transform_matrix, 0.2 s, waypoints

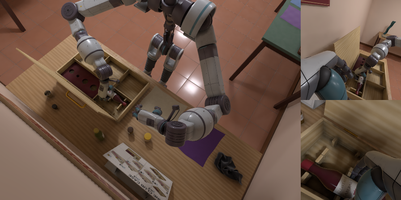R 519 -98 862, -39 6 -92, 92 0 -39, 51, tips 21 23 153, 28 94 154, 5 95 154. L 584 267 1280, -58 -33 -74, -57 82 8, 60, tips 21 -18 153, 30 -98 154, 6 -99 154. Base. Camera 906 426 2197, -36 -18 -91, -59 80 8
right matrix: 0.028 0.922 -0.387 0.519 0.998 -0.005 0.062 -0.098 0.055 -0.388 -0.920 0.862; gripper: 0.051; thumb: 0.021 0.023 0.153; index: 0.028 0.094 0.154; middle: 0.005 0.095 0.154
left matrix: -0.580 -0.570 -0.582 0.584 -0.472 0.817 -0.331 0.267 0.664 0.083 -0.743 1.280; gripper: 0.060; thumb: 0.021 -0.018 0.153; index: 0.030 -0.098 0.154; middle: 0.006 -0.099 0.154
base: 0.000 0.000 0.000

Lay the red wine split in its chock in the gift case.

right matrix: 0.025 0.921 -0.389 0.519 0.998 -0.001 0.060 -0.097 0.055 -0.389 -0.919 0.861; gripper: 0.059; thumb: 0.021 0.020 0.152; index: 0.029 0.100 0.154; middle: 0.005 0.098 0.154
left matrix: -0.579 -0.570 -0.582 0.584 -0.472 0.817 -0.331 0.267 0.664 0.083 -0.743 1.280
